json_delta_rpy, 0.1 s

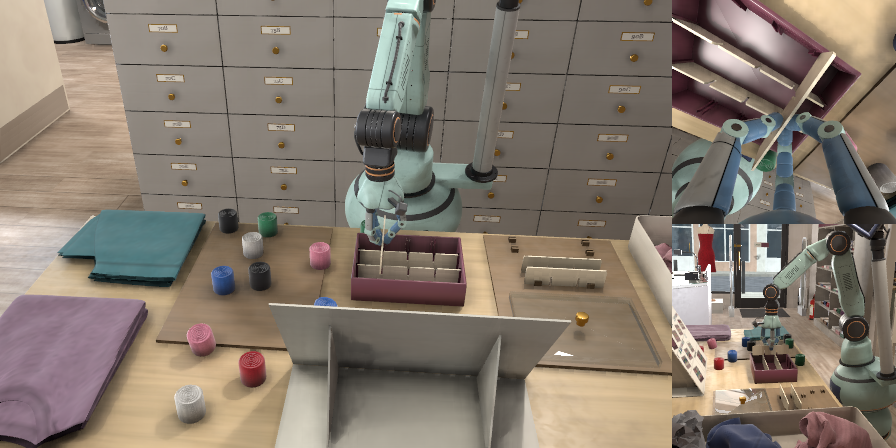R 333 -44 102, 1 5 -100, 0 -100 -5, 1, tips 0 -10 146, 6 5 145, -6 5 145. Base. Camera 1454 -8 822, -85 -10 -52, -11 99 -1

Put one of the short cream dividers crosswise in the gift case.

{"arm": {"position": {"x": 0.1, "y": 0.0, "z": -1.0}, "rotation": {"roll": 0.0, "pitch": 0.0, "yaw": 0.5}, "grip": 0.00}}
